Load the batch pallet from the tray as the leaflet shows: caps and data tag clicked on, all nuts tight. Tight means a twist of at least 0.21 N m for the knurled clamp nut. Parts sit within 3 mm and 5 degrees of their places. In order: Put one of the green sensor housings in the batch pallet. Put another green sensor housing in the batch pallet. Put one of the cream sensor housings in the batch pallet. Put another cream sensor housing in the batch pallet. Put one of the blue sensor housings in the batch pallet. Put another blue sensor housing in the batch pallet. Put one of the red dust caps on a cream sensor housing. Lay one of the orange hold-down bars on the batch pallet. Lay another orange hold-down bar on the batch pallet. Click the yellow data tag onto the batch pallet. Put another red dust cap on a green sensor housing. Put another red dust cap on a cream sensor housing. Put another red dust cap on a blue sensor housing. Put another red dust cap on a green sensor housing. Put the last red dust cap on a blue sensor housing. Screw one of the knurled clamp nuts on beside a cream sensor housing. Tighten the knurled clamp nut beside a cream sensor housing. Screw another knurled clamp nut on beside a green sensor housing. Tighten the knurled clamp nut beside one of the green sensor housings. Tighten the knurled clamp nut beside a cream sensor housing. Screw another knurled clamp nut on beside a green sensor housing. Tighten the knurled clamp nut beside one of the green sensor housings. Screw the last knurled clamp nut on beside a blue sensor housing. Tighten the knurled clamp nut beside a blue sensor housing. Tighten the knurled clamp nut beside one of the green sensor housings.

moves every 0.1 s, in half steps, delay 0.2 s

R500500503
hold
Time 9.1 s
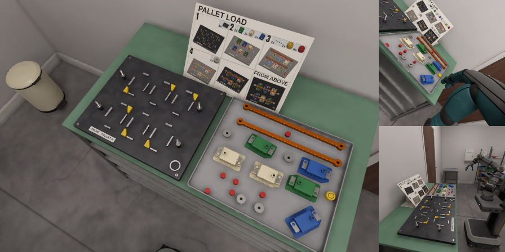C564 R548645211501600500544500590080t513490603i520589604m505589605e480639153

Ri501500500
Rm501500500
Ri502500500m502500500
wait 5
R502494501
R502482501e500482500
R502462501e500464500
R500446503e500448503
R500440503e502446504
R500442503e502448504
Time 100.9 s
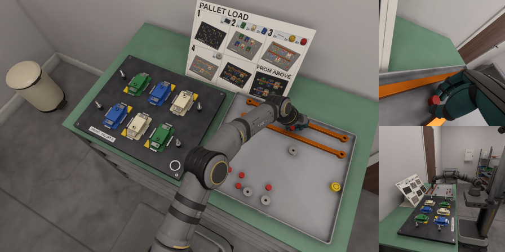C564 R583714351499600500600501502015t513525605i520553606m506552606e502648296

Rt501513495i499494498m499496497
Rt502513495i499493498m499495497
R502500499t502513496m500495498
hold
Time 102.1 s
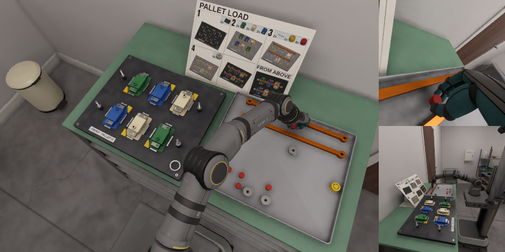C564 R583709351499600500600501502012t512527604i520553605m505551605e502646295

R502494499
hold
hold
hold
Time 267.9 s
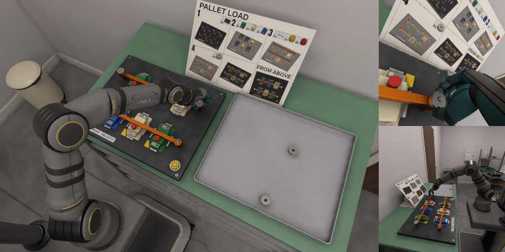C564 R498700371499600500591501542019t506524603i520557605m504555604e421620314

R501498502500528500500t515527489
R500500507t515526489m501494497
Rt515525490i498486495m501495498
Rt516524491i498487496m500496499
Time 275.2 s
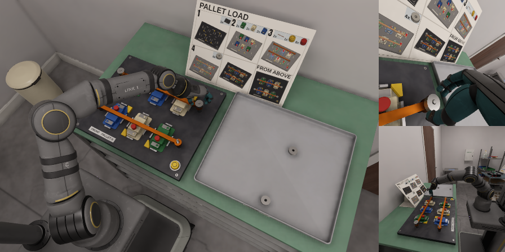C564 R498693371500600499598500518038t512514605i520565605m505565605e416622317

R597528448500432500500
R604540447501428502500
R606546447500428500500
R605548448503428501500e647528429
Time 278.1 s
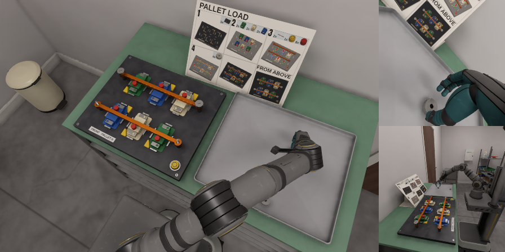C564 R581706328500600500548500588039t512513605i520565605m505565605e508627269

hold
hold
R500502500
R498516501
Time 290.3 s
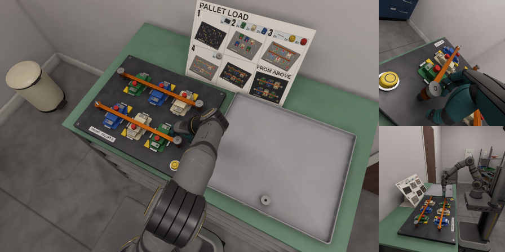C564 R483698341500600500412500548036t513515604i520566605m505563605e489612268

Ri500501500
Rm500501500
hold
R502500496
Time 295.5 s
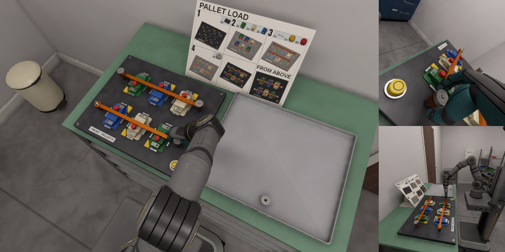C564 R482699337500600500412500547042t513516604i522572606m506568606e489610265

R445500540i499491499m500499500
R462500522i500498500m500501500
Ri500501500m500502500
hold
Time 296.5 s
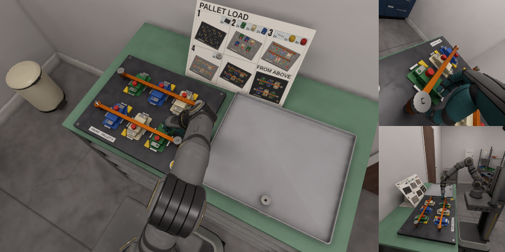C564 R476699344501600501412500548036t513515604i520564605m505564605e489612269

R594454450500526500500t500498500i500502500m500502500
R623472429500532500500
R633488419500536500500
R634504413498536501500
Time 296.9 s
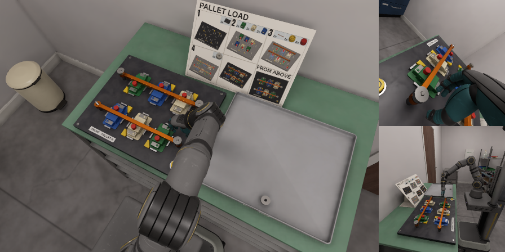C564 R487691339501600501418500557037t513514604i520564605m505565605e485608261

R635512410498538501500
R633520407498536501500
R629522405499538498500
R625526402499538498500
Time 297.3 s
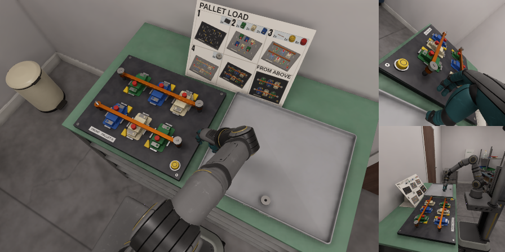C564 R510692324500600501432500573039t513513604i520565605m505565605e487607255

R621528400499538498500
R618530398500538500500
R612532396500536500500
R597534403499534498500
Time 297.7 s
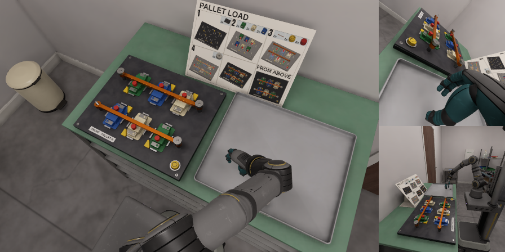C564 R532696307501600501450500587039t513513604i520565605m505565605e493609250

R577536416497528499500
R549534443497520499500
R526530467499512498500
R510520486
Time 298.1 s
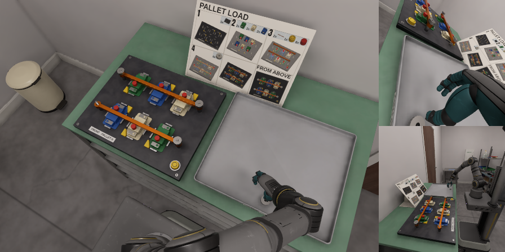C564 R548702290500600500468500595039t513513604i520565605m505565605e499612246

R502510496500502500500
hold
hold
hold
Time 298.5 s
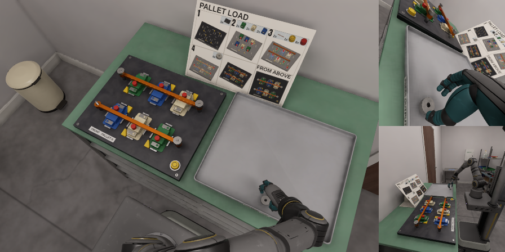C564 R550706287501600500471500596039t513513604i520565605m505565605e501613245

hold
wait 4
R500516500
R500532500
R500540500
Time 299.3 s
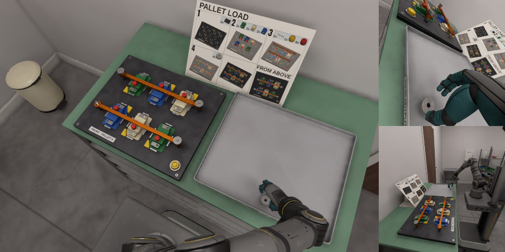C564 R550706287501600500471500596039t513513604i520565605m505565605e501614245

R501536502t500503500i500497500m500498500
R501526502t500509500i500492500m500492500
R501516502t500512500i500488500m500488500
R501508502t500512500i500488500m500488500
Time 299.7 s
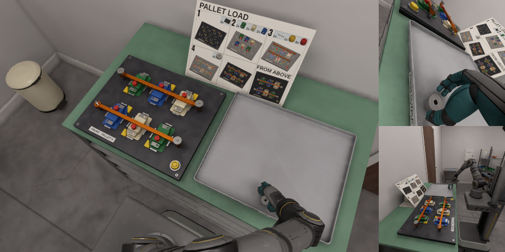C564 R550713287500600500471500596033t513516605i520562605m505563605e504616245

R500504500t500500499i500493500m500494500
Rt501505498i499499499m500499499
Rt501512496i499498498m500498497
Rt502516496i499497498m500497497
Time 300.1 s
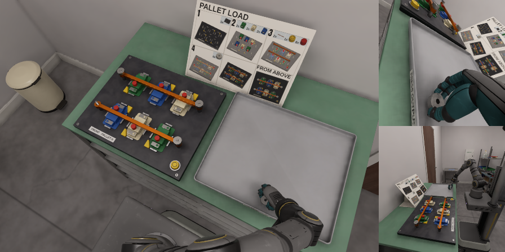C564 R550713287501600500471500596024t512519605i521555606m505556606e505617245

Rt501514497
R501498502i499494499m500494499
R501494502
R501488502m500493498
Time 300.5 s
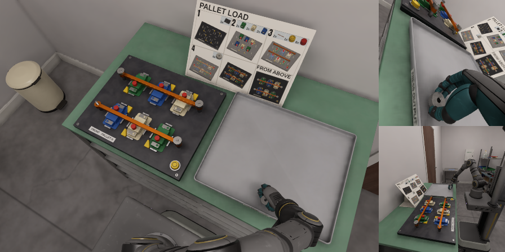C564 R550714287501600500471500596023t513522604i521557605m505558605e505617245

R501476502
R500466500
R500464500
R500468500
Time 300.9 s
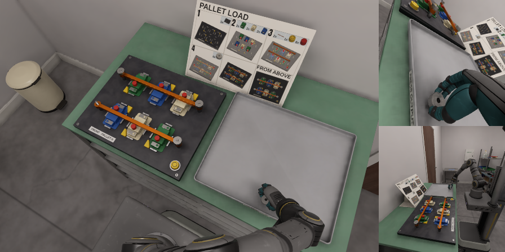C564 R551710287501600500471500596023t513522604i521557605m506558605e503615245

R500480500
hold
hold
hold
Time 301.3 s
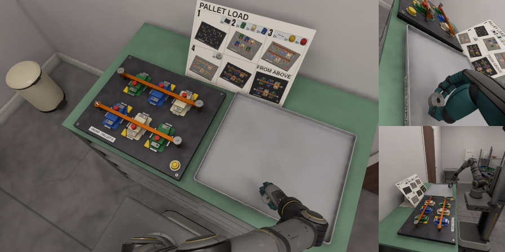C564 R550706287501600500471500596023t513522604i521557605m506557605e501614245

R492488517500498500500
R477476538500496500500
R449470570500490500500
R425470595500486500500
R404476610500482500500
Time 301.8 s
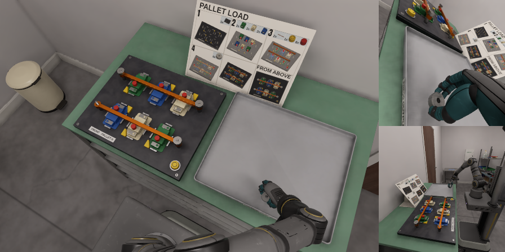C564 R548704291501600500470500595023t513522604i521557605m506557605e498612247

R393478615500480500500
R388480611500480500500
R387478609500480500500
R382480605500480500500
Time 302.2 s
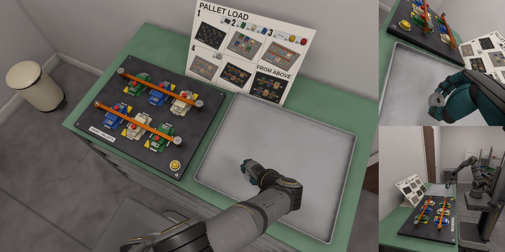C564 R532700309501600500460501592023t513522604i521557605m506557605e491608252

R378482603501480502500
R373484599501480502500
R374482596501480502500
R371482591502480499500
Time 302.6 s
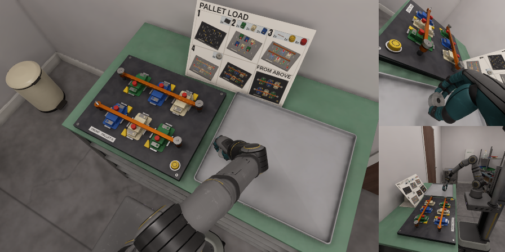C564 R511697328501600500450501586023t513522604i521557605m506557605e486607257

R370484586503480501500
R366486584501480502500
R365486582501480502500
R363486579500480500500t502512497i498493498
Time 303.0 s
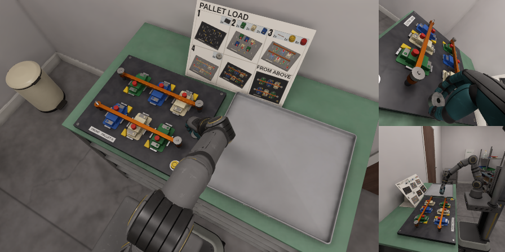C564 R489694344501600500439501580023t513522604i521557605m506557605e483608263

R363486575502480499500
R361486571503482501500
R358486571501482502500
R353488567501480502500
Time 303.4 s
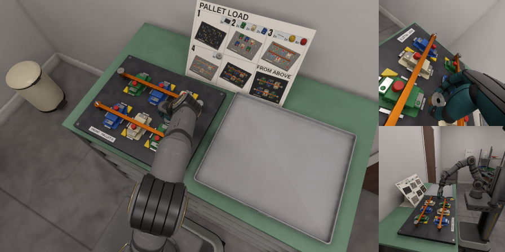C564 R465692357501600500430501572023t513522604i520557605m506557605e480611272

R351488563500480500500
R349490557503480501500
R349494553503480501500
R349496545501480502500
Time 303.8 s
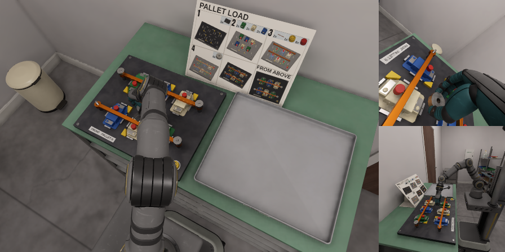C564 R439690369501600500422501563023t514522604i520557605m506557605e474617284

R352502539500480500500
R367506529500482500500
R388514521503486501500t500513497
R425518512503490501500
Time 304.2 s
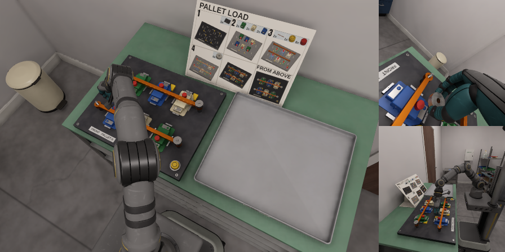C564 R412689377501600500415501553023t514522604i520557605m506557605e462626295

R457518506
R483512503
hold
R500500500
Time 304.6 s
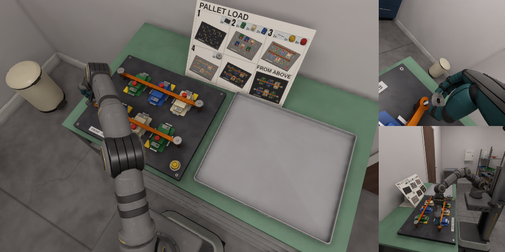C564 R399693379501600500412501548023t513521604i520557605m506557605e456632299

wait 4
R503498498
hold
hold
hold
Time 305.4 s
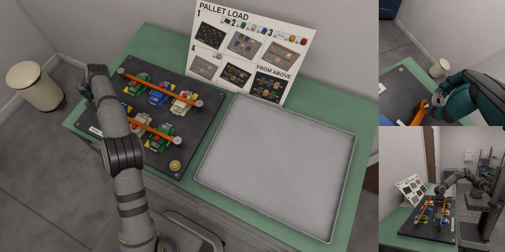C564 R399693379501600501412501548023t513521604i520557605m506557605e456632299

R503498498
R503498498498498501500
R503500498
Rt499513496i500494498
R502504499
R502508499
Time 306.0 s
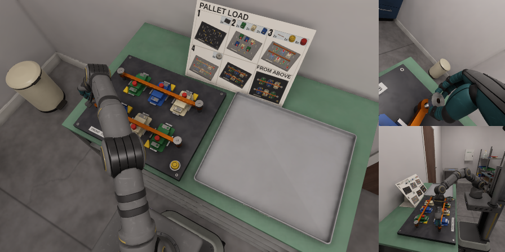C564 R399693379501600500412500548023t513521604i520557605m506557605e456632299

R502512499
R502510499
R503506501t502513497
hold
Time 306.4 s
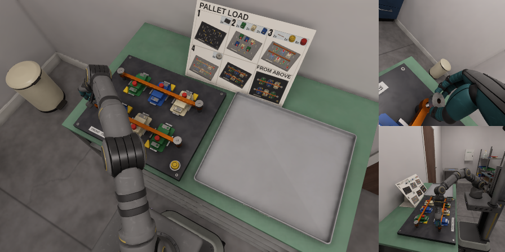C564 R399695379501600500412501547022t511522604i521556605m506557605e456633300

hold
R502498499
hold
hold
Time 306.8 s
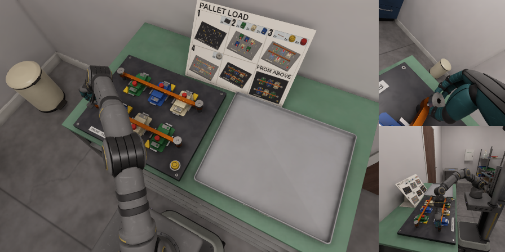C564 R399696379501600500412501547023t512522604i521556605m506557605e456633300

R502502499
R502504499
R502508499
R502508499t502510498i499496499m500495499
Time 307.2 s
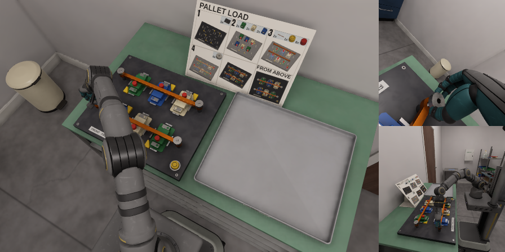C564 R399696379501600500412500547022t512522604i521556605m506557605e456633300

Rt501503500i500499500m500498500
R503504498t500499500i500501500m500501500
R511500495t499499500i500501500
R521502496t499498500i500502500m500502500
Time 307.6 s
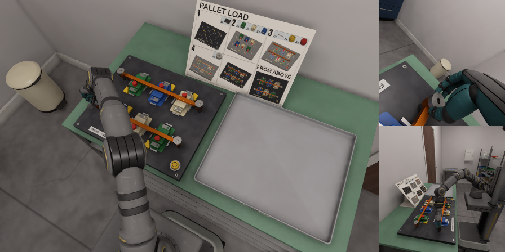C564 R399697379501600500412501547024t513521605i521557605m506558605e456634300

R539500509t500498500i500502500m500502500
R545502526t500495500i499502500m500503500
R511502547i498500500m500501499
R464502548i497494499
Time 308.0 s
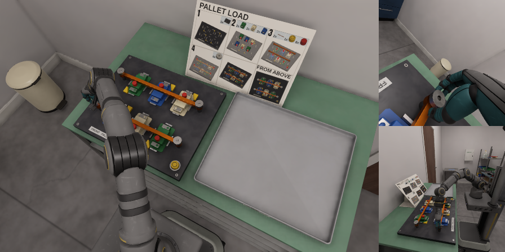C564 R401697379500600500412500547034t512519605i523566606m506564606e459634300

R442500513t501499500i498494499
R453500470i499499500m500499500
R466498446m500499500
R469498439i500501500
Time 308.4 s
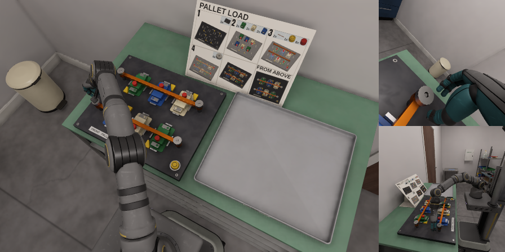C564 R397698385501600500412501547036t512515604i520563605m506564605e453640303

R498498437t508503500
R543498444t509509500
R566498485t504506500
R550498527t500502500
